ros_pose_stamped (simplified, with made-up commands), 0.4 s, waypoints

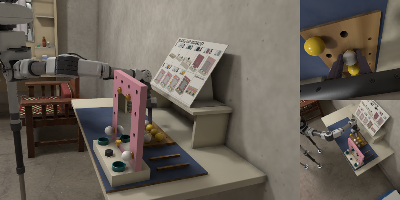R 873 -34 46, 14 -30 -94, 91 42 0, 32. Base. Camera 909 -1170 501, -2 96 -28, 100 4 7
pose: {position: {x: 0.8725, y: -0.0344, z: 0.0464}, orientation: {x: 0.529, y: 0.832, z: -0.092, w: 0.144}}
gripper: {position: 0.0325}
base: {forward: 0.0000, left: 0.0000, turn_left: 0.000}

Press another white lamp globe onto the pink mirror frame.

pose: {position: {x: 0.8576, y: -0.0464, z: 0.1073}, orientation: {x: 0.579, y: 0.796, z: -0.021, w: 0.173}}
gripper: {position: 0.0225}
base: {forward: 0.0000, left: -0.0001, turn_left: 0.000}
